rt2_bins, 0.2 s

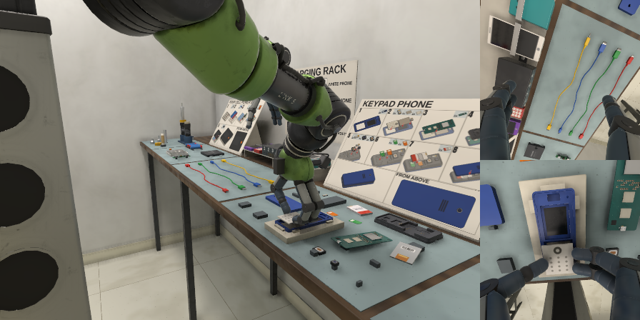R 332 -128 29, 0 0 -100, -26 -96 0, 31, tips 0 -24 129, 12 24 130, -12 24 131. L 637 238 187, 0 0 -100, -100 0 0, 126, tips 0 75 145, 12 -74 147, -12 -74 147. Base. Camera -132 -477 280, 66 72 -21, 74 -68 -2

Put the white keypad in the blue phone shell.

0 128 128 126 128 128 128 223 128 128 128 128 128 128 128 128 128 128 128 128 128 128 128 0 128 128 128 128 128 128 128 128 128 128 128 128
